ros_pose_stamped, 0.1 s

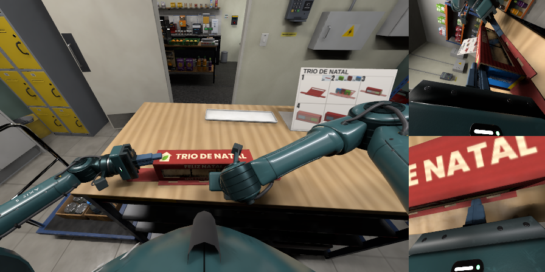R 357 -68 25, 50 0 -87, 1 -100 0, 0. L 397 148 102, 22 -98 -1, -7 0 -100, 2. Base. Head 0 41. Camera 113 0 445, 75 0 -66, 0 -100 0
right_pose: {position: {x: 0.3575, y: -0.0684, z: 0.0245}, orientation: {x: -0.967, y: -0.003, z: -0.257, w: 0.001}}
right_gripper: {position: 0.0000}
left_pose: {position: {x: 0.3974, y: 0.1480, z: 0.1021}, orientation: {x: -0.103, y: 0.704, z: -0.701, w: 0.052}}
left_gripper: {position: 0.0019}
base: {forward: 0.0000, left: 0.0000, turn_left: 0.000}
head: {pan: -0.001, tilt: 0.721}

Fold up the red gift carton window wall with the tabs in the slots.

right_pose: {position: {x: 0.3575, y: -0.0684, z: 0.0215}, orientation: {x: -0.967, y: -0.003, z: -0.256, w: 0.001}}
left_pose: {position: {x: 0.3974, y: 0.1480, z: 0.1002}, orientation: {x: -0.091, y: 0.703, z: -0.702, w: 0.064}}
left_gripper: {position: 0.0000}
base: {forward: 0.0000, left: -0.0001, turn_left: 0.000}
